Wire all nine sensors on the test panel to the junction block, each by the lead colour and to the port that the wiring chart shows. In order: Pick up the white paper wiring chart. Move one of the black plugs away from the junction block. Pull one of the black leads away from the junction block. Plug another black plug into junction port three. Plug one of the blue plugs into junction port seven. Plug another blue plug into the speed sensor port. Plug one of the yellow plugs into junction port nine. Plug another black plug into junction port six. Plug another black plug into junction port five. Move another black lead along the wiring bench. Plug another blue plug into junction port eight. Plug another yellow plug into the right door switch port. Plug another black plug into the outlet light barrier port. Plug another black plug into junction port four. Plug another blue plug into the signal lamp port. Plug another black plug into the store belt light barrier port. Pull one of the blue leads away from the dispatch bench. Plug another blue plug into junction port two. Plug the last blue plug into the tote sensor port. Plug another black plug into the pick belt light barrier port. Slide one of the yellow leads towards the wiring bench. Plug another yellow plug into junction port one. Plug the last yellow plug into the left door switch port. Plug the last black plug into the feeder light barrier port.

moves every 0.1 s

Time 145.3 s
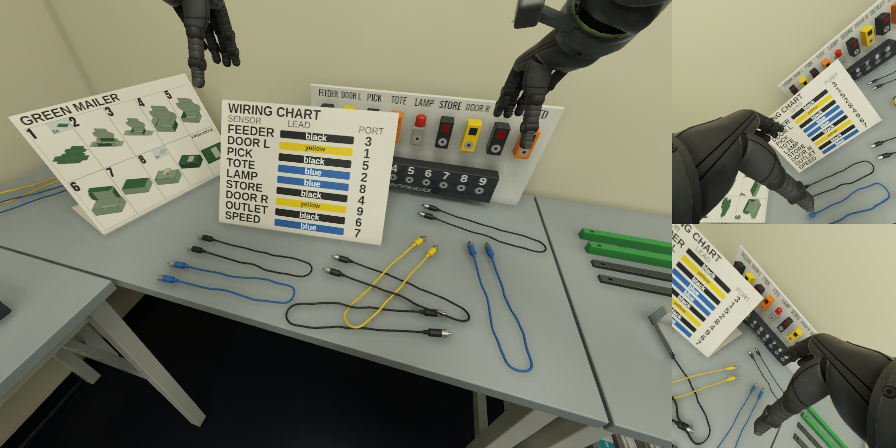C541 R559539345500600500514500599081t513490603i518589604m503590605r489590602l476588586e600504259 L464525354500600500486500401080t513510603i518411604m503410605r489410602l476412586e410499277 E507541

R500499499 L500499499
R500498499 L500498499
R500494499e499495501 L500494499e501494501
R500488498e500488501 L500488498e501488501
R500481498e500481501 L500480498e500480501
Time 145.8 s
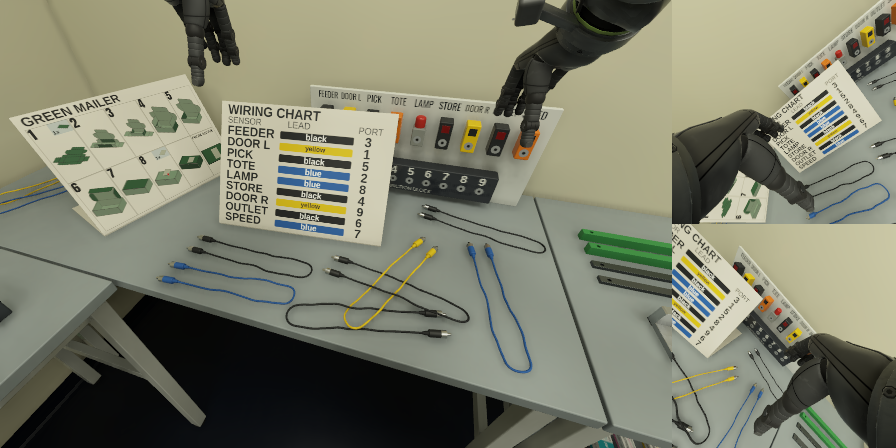C541 R559539345500600500514500599081t513490603i518589604m503590605r489590602l476588586e599504259 L464524354500600500486500401080t513510603i518411604m503410605r489410602l476412586e410499276 E507541

R500474498e500476501 L500474498e501476501
R500468499e498473502 L500468498e502473502
R500466499e498472502 L500467499e503472502
R500469499e499472501 L500469499e502473502
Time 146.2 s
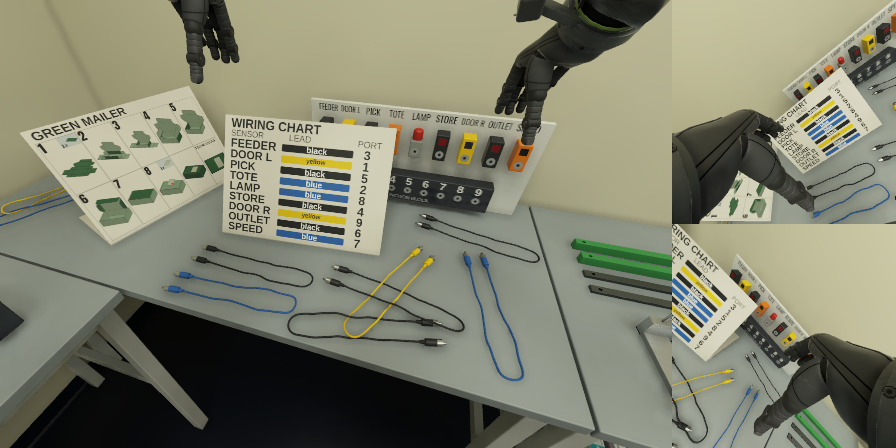C541 R559538345500600500514500599081t513490603i518589604m503590605r489590602l476588586e599503259 L464523354500600500486500401080t513510603i518411604m503410605r489410602l476412586e410498277 E507541

R500472499e499473501 L500471499e501473501
R500473499e499474501 L500472499e501474501
R500474498e500475501 L500474498e501474501
R500473498e500475501 L500474498e501474501
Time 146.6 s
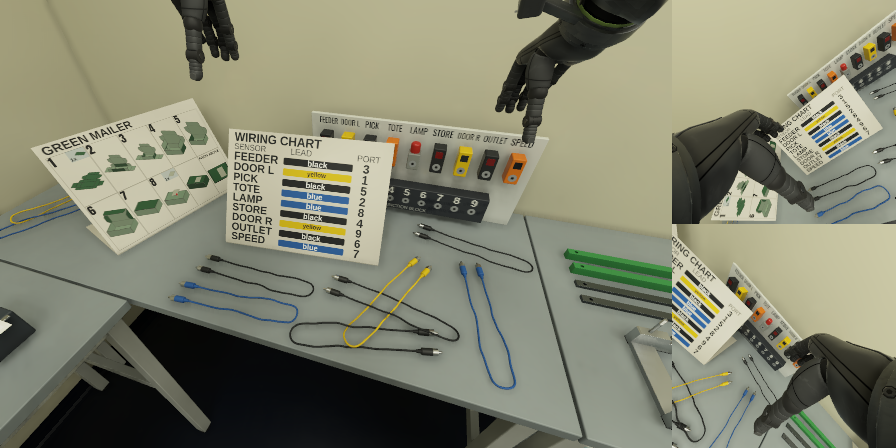C541 R559537345500600500514500599081t513490603i518589604m503590605r489590602l476588586e599504259 L464523354500600500486500401080t513510603i518411604m503410605r489410602l476412586e411499277 E507541

R500473498e500474501 L500473498e501474501
R500474499e499474502 L500473499e501474502
R500474499e499474502 L500474499e501474502
R500474499e499474502 L500474499e501474502
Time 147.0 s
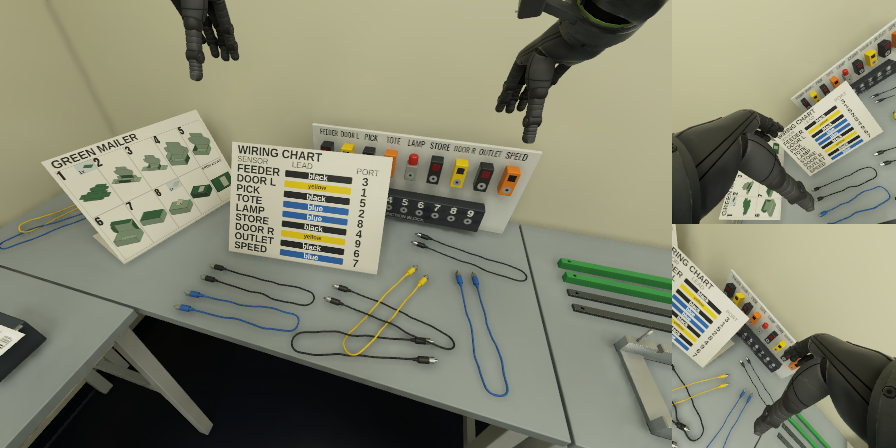C541 R559538345500600500514500599081t513490603i518589604m503590605r489590602l476588586e599504259 L464523354500600500486500401080t513510603i518411604m503410605r489410602l476412586e411499277 E507541

R500474499e500474502 L500474499e500474501
R500472498e499473501 L500472498e501473501
R500472498e499474501 L500472498e501474501
R500473498e499475501 L500474498e501475501
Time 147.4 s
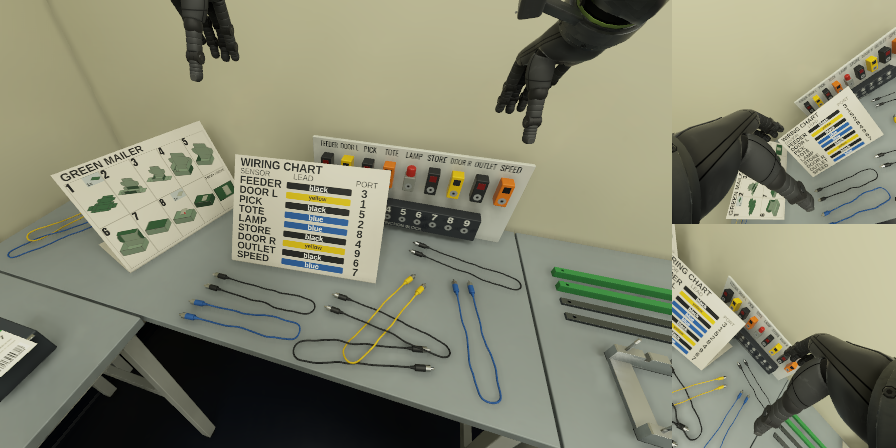C541 R559538344500600500514500599081t513490603i518589604m503590605r489590602l476588586e599504259 L464523354500600500486500401080t513510603i518411604m503410605r489410602l476412586e411499276 E507541

R500475499e500476502 L500475499e501475502
R500477499e500475502 L500477499e500475502
R500480499e501475502 L500480499e499475501
R500486498e501481501 L500485498e499481501
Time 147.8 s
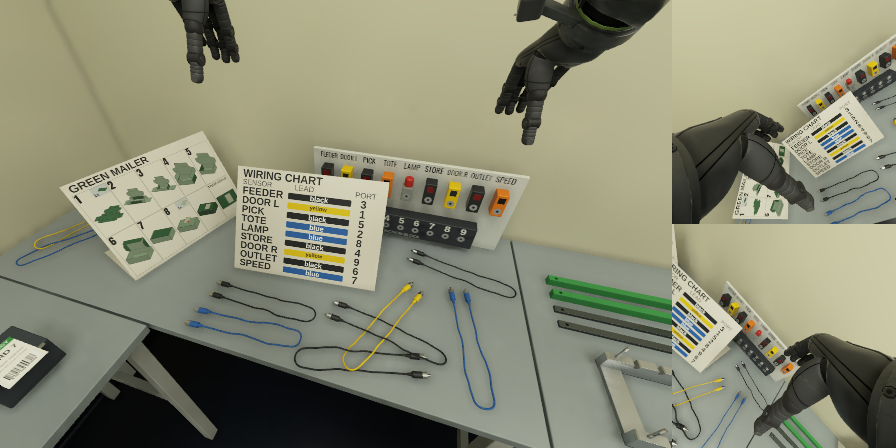C541 R559538345500600500514500599081t513490603i518589604m503590605r489590602l476588586e599504259 L464524354500600500486500401080t513510603i518411604m503410605r489410602l476412586e410499277 E507541

R499492498
hold
R500498499
hold
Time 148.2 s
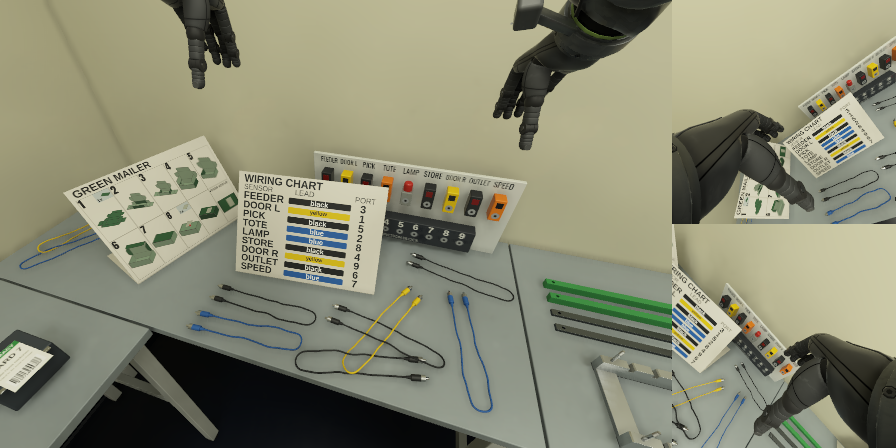C541 R559540345500600500514500599081t513490603i518589604m503590605r489590602l476588586e600504259 L464525354500600500486500401080t513510603i518411604m503410605r489410602l476412586e410499277 E507541

hold
hold
hold
B502502499
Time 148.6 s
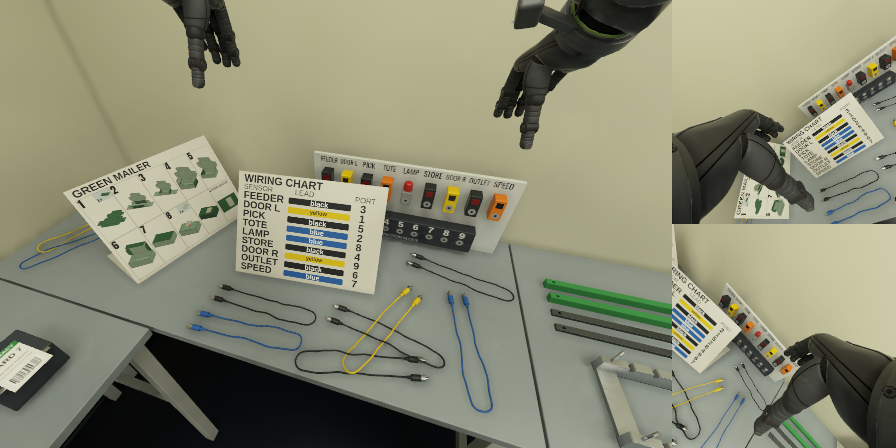C541 R559539344500600500514500599081t513490603i518589604m503590605r489590602l476588586e600504259 L464525354500600500486500401080t513510603i518411604m503410605r489410602l476412586e410499276 E507541

B508507497
B516513495
B524520493
B531527490
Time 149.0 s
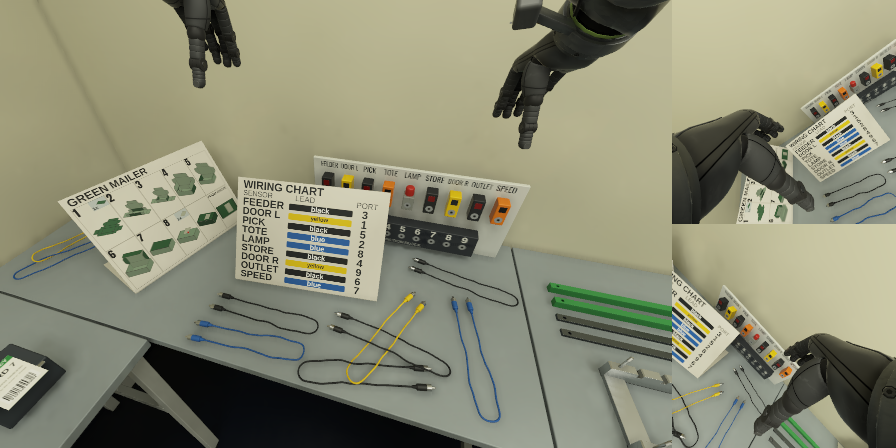C541 R559539345500600500514500599081t513490603i518589604m503590605r489590602l476588586e599504260 L463524354500600500486500401080t513510603i518411604m503410605r489410602l476412586e410499276 E507541

L495502504 B538532488
B543536486
B547540485
B551543483
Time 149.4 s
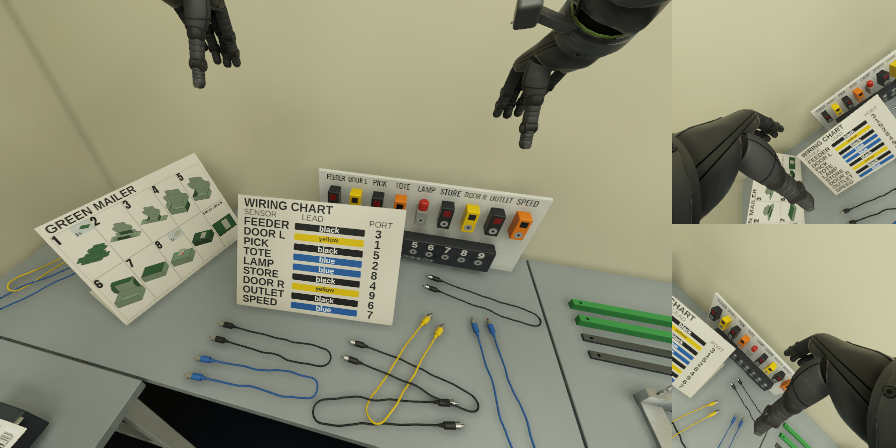C541 R559539345500600500514500599081t513490603i518589604m503590605r489590602l476588586e601504257 L464525354500600500486500401080t513510603i518411604m503410605r489410602l476412586e412499274 E507541

B553544483
B554545483
B553545483
B551543483
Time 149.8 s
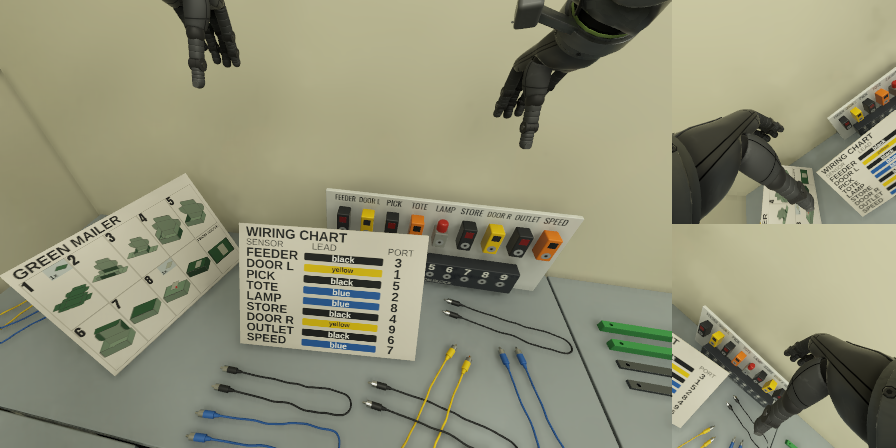C541 R559539345500600500514500599081t513490603i518589604m503590605r489590602l476588586e601504257 L464525354500600500486500401080t513510603i518411604m503410605r489410602l476412586e412499273 E507541

B548540484
B544537486
B538532488
B531527490
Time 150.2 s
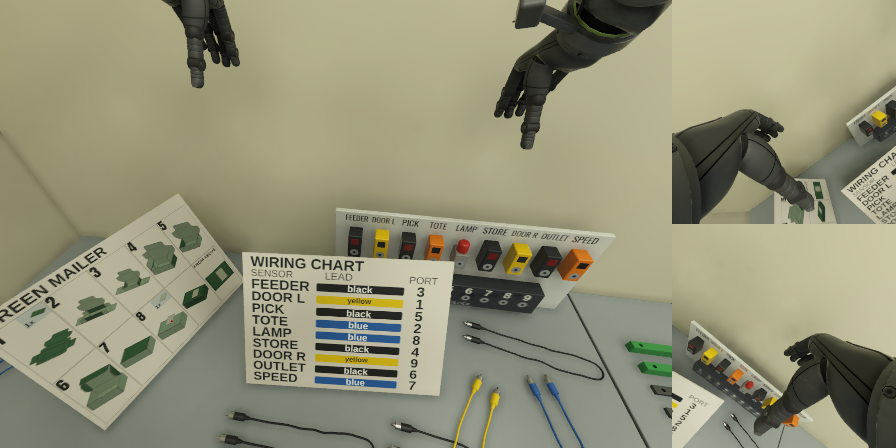C541 R559539344500600500514500599081t513490603i518589604m503590605r489590602l476588586e601504256 L464525353500600500486500401080t513510603i518411604m503410605r489410602l476412586e412499273 E507541

B524521492
B517515494
B509507497
hold
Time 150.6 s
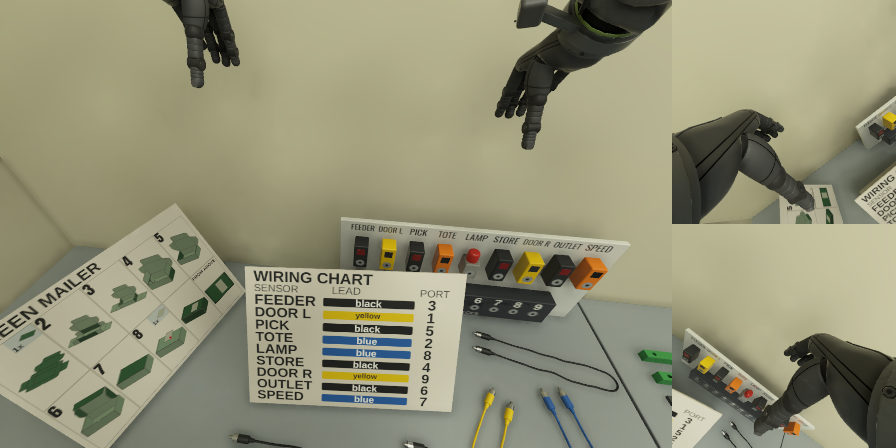C541 R559539344500600500514500599081t513490603i518589604m503590605r489590602l476588586e601504257 L464525353500600500486500401080t513510603i518411604m503410605r489410602l476412586e411499275 E507541

hold
hold
hold
hold
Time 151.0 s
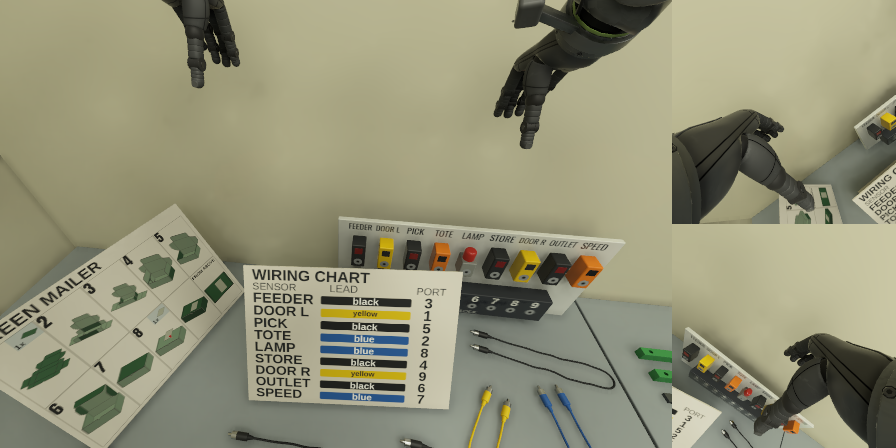C541 R559539345500600500514500599081t513490603i518589604m503590605r489590602l476588586e599504260 L464524354500600500486500401080t513510603i518411604m503410605r489410602l476412586e410499277 E507541

hold
hold
hold
hold
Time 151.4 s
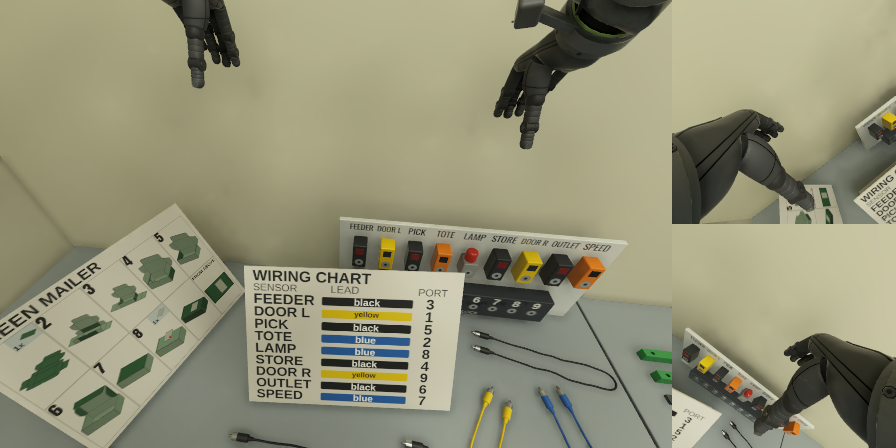C541 R559539344500600500514500599081t513490603i518589604m503590605r489590602l476588586e600504259 L464525354500600500486500401080t513510603i518411604m503410605r489410602l476412586e410499276 E507541

hold
hold
hold
E498503
